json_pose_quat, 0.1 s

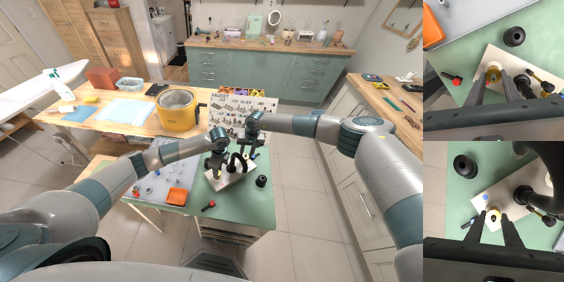R 662 -86 89, 0 0 -100, -7 100 0, 39. L 533 54 88, 0 0 -100, 97 -24 0, 37. Base. Head 10 48. Camera 135 14 778, 66 12 -75, 17 -98 0
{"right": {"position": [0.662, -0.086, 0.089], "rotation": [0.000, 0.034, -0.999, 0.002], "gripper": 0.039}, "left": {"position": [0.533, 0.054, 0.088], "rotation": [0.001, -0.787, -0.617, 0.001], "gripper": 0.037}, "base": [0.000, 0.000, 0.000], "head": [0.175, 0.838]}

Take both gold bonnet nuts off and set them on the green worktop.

{"right": {"position": [0.661, -0.086, 0.105], "rotation": [0.001, 0.033, -0.999, 0.002], "gripper": 0.029}, "left": {"position": [0.533, 0.054, 0.105], "gripper": 0.028}}
